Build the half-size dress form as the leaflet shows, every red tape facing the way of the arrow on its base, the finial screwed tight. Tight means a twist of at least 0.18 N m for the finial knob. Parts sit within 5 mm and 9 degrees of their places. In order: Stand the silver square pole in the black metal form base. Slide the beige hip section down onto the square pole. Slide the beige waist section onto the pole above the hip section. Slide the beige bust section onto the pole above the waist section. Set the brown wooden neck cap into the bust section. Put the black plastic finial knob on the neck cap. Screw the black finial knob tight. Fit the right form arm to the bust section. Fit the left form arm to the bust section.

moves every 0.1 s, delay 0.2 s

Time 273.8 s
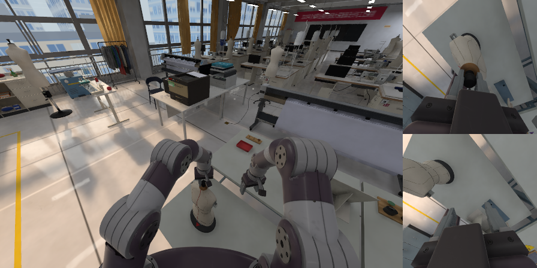C538 R564663342500600500598500519068e557552298 L505670356501600500600499505028e482565311

L499499499501539500497
L499499499501540500497
L499499498500538500500
L499499499500539500500
L500499499500539500500
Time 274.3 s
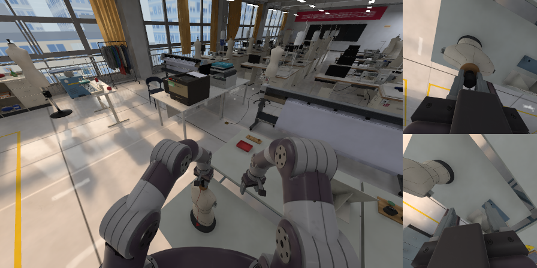C538 R564663342500600500598500519068e557552299 L505670356501600500582499442028e482565311

L500499499501538500500
L499499499501539500500
L499499499500540501500
L499499499500495500500
hold
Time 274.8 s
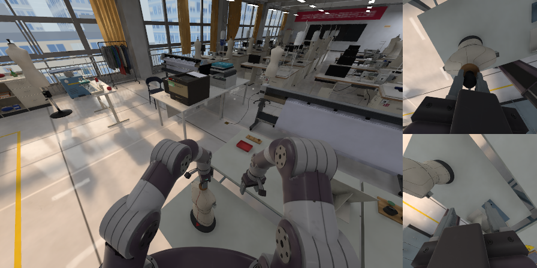C538 R564663342500600500598500519068e557552299 L505670356501600500521500402030e482565311

hold
hold
hold
L499499499500500500515
hold
hold
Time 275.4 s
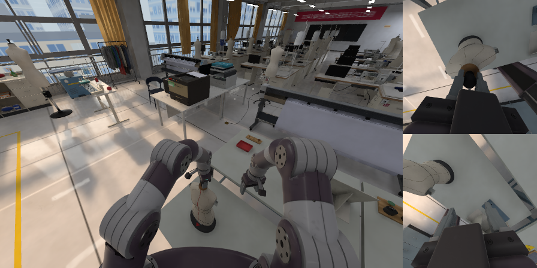C538 R564663342500600500598500519068e557552299 L505670357501600500532500405029e482565311

hold
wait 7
L499499499500494500500
L499499498500482500500
L500499498500473500500
L500499499500471500500
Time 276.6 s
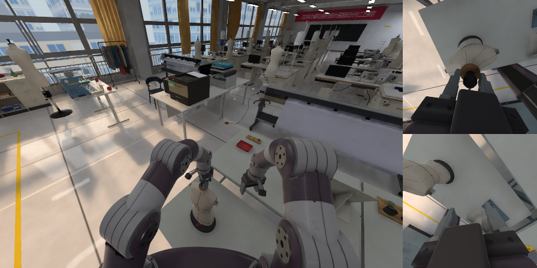C538 R564663342500600500598500519068e557552299 L505670357501600500539500408044e482565311

L499499499500470500500
L499500499500470499500
L499500499500469499500
L499499499500470500500
L499499499500471500500
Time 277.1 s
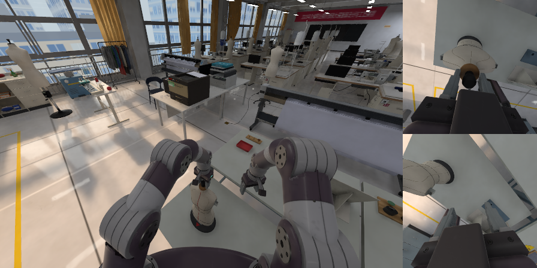C538 R564663342500600500598500519068e557552299 L505671357501600500583499444044e482565311

L499499499500476500500
L499499499500488500500
hold
hold
hold
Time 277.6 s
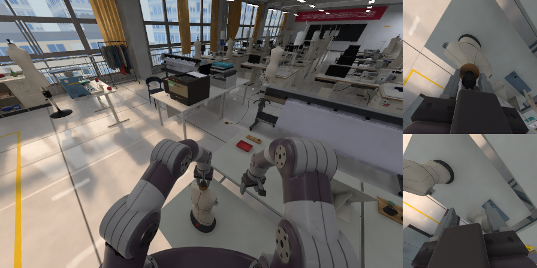C538 R564663342500600500598500519068e557552299 L505670357501600500598499481044e482565311

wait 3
L499499499500500500497
hold
hold
L499499498500500500497
L499499498500500500497
L499499499501500500497
hold
L499499499500500500497
